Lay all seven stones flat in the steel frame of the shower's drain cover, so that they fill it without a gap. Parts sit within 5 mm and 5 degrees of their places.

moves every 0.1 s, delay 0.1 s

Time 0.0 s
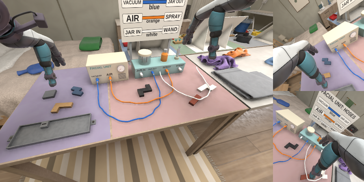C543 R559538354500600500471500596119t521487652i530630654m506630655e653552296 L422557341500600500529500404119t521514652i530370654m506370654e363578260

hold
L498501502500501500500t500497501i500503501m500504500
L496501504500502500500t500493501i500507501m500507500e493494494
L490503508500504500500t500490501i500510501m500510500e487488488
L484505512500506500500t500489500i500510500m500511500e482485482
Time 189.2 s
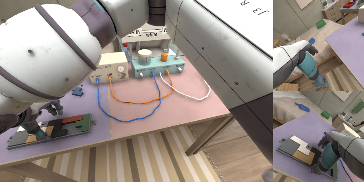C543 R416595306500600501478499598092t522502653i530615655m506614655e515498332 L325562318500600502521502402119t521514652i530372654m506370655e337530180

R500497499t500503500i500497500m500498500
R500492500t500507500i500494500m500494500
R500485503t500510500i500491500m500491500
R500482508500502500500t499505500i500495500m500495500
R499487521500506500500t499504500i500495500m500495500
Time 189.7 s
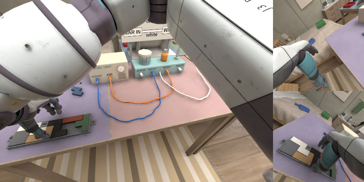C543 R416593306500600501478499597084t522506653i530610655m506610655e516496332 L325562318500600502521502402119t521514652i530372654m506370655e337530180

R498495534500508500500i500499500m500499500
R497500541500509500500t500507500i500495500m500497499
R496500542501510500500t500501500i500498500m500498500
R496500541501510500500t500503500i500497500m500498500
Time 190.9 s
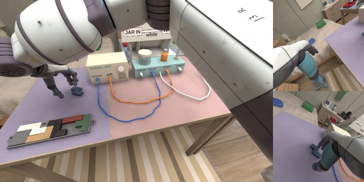C543 R413589350501600502515498599070t521513653i530603655m506603655e518501334 L325561318500600502521502402119t521514652i530372654m506370655e337530180

R500513520501505500500
R500513512
R501509506
hold
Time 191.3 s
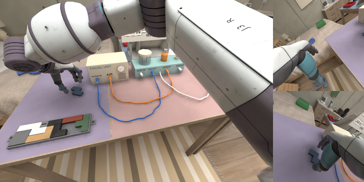C543 R413593362501600502524498597070t521513653i530603655m506604655e517506335 L325562318500600502521502402119t521514652i530372654m506370655e337530180

hold
hold
hold
hold
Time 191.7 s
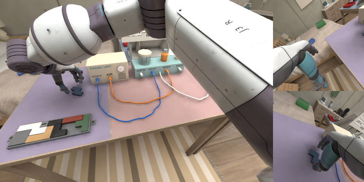C542 R413594363501600502524498597070t521513653i530603655m506604655e517506335 L325562318500600502521502402119t521514652i530372654m506370655e337530180

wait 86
R500501501
R500503501
R500505501
R500506501
R500508501
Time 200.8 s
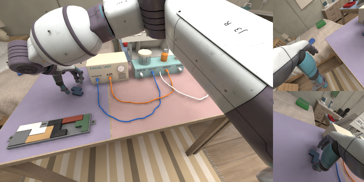C542 R413594363501600502524498597070t521513653i530603655m506604655e517507335 L325562318500600502521502402119t521514652i530372654m506370655e337530180

R500510501
R501511501
R501511501
R501509500
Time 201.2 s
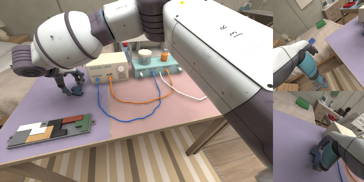C542 R413598363501600502524498597070t521513653i530603655m506604655e516509336 L325562318500600502521502402119t521514652i530372654m506370655e337530180

R500507500
R500504500
R500503500
hold
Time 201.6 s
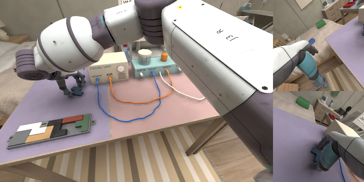C543 R413602363501600502524498597070t521513653i530603655m506604655e516511336 L325562318500600502521502402119t521514652i530372654m506370655e337530180

hold
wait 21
Rt500503500i500497500m500497500
Rt500506500i500494500m500494500
Rt500509500i500491500m500491500
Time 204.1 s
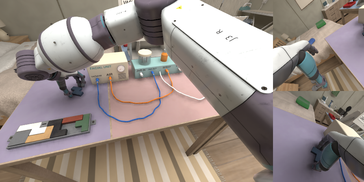C543 R413602363500600502524498597067t521514653i530602655m506602655e516511336 L325562318500600502521502402119t521514652i530372654m506370655e337530180

Rt500511500i500490500m500489500
Rt500500499i500499500m500499500
Rt500504499i500498499m500500499
Rt501510499i500494499m500499499
Rt501514499i500491499m500496499
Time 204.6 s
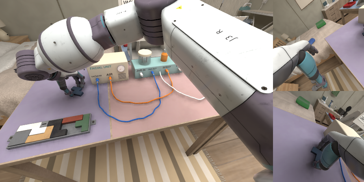C543 R413602363500600502524498597054t521521653i530595655m506595654e516511336 L325562318500600502521502402119t521514652i530372654m506370655e337530180

hold
Rt501514498i500489499m500493499
hold
Rt501515497i500489498
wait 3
R500499500
R500497500
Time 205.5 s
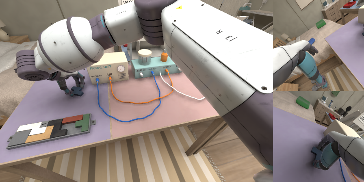C543 R413602363501600502524498597050t521523653i530593654m506593654e516511336 L325562318500600502521502402119t521514652i530372654m506370655e337530180

R500495500
R500493500
R500492500
R500491500
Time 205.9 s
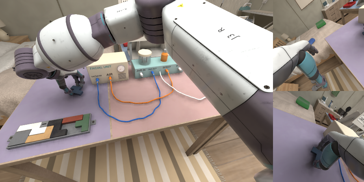C543 R413600363500600502524498597050t521523653i530593654m506593654e516510336 L325562318500600502521502402119t521514652i530372654m506370655e337530180

R501491500
R501493500
R500494500
R500496500
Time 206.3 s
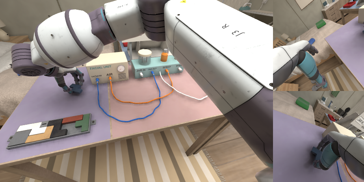C543 R413597363500600502524497597050t521523653i530593654m506593654e517508336 L325562318500600502521502402119t521514652i530372654m506370655e337530180

R500497500
hold
hold
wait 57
R501499497
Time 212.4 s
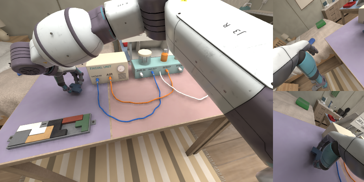C543 R413596363500600502524498597050t521523653i530593654m506593654e517508336 L325562318500600502521502402119t521514652i530372654m506370655e337530180

R502499493501499500500e500493498
R504498487502497499500 Le500499500
R505496482501496499500
R507493476501495500500
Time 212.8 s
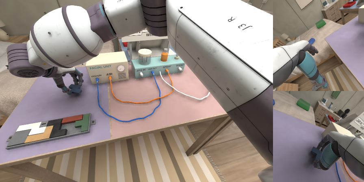C543 R415595360501600504521496598050t521523653i530593654m506593654e517505335 L325561318500600502521502402119t521514652i530372654m506370655e337530180

R510495470501493500500
R510494468502492500500
R511495468501493499500
R510496467501493499500
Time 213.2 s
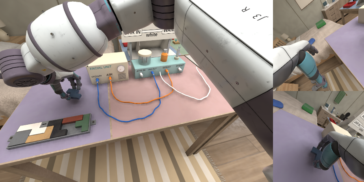C543 R418593349500600506513494599050t521523653i530593654m506593654e521500335 L325562318500600502521502402119t521514652i530372654m506370655e337530180

R509496467501493499500
R508498466501492499500
R508500466500492500500
R508501467500492500500
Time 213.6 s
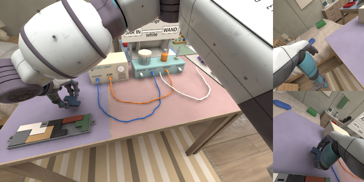C543 R422592334500600509501491600050t521523653i530593654m506593654e523497334 L325562318500600502521502402119t521514652i530372654m506370655e337530180

R509501467501492500500
R509502467501493500500
R509502467501493500500
R510502467500492499500
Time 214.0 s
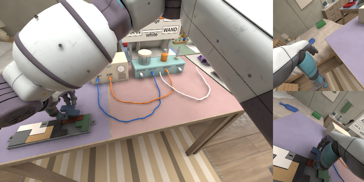C543 R426593320498599511490489599050t521523653i530593654m506593654e524495334 L325562318500600502521502402119t521514652i530372654m506370655e337530180

R510503468499492499500
R508505473499494499500
R506508480500496500500e494500498
R504508488
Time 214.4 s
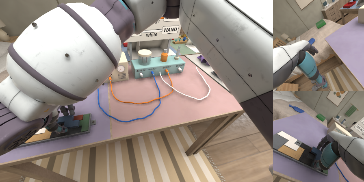C542 R430594307498599511480489597050t521523653i530593654m506593654e523494333 L325562318500600502521502402119t521514652i530372654m506370655e337530180

R502506495
R501503499499500499500
hold
hold
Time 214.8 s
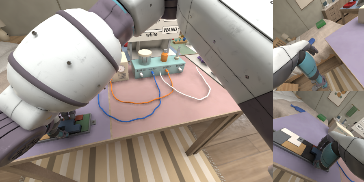C543 R431597305498599510479489597050t521523653i530593654m506593654e521494333 L325562318500600502521502402119t521514652i530372654m506370655e337530180

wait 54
Ri499490499m501494499
hold
hold
hold
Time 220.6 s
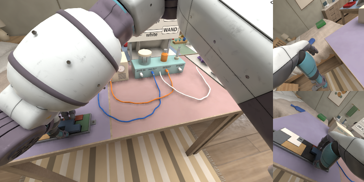C543 R431597305498599510479490597050t521523653i530593655m506593654e521495333 L325562318500600502521502402119t521514652i530372654m506370655e337530180

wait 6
R500501499
R500502499
R500502499
R500502500
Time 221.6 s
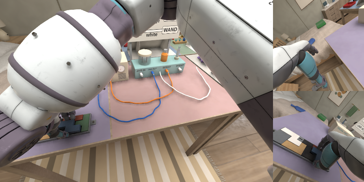C543 R431597305498599510479490597050t521523653i530593655m506593655e521495333 L325562318500600502521502402119t521514652i530372654m506370655e337530180

hold
hold
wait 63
R500501500
R500502500500499500500
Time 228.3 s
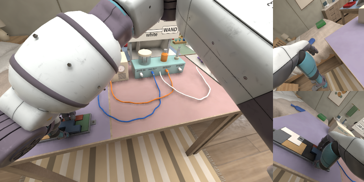C543 R431598305498599510479490597050t521523653i530593655m506593655e521495333 L325562318500600502521502402119t521514652i530372654m506370655e337530180

R500503500
R500502500
R500501500
hold
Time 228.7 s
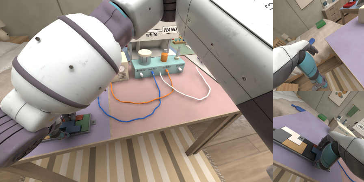C543 R431599305498599510478490597050t521523653i530593655m506593655e521496333 L325562318500600502521502402119t521514652i530372654m506370655e337530180

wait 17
Rt502516498i500490498m499494498
hold
hold
hold
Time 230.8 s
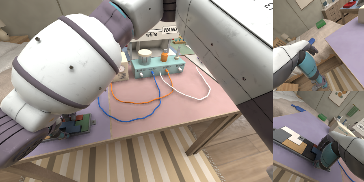C543 R431599305498599510478490597050t522522653i530593655m505593654e521496333 L325562318500600502521502402119t521514652i530372654m506370655e337530180

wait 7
Rt500516498m500495499
hold
hold
hold
hold
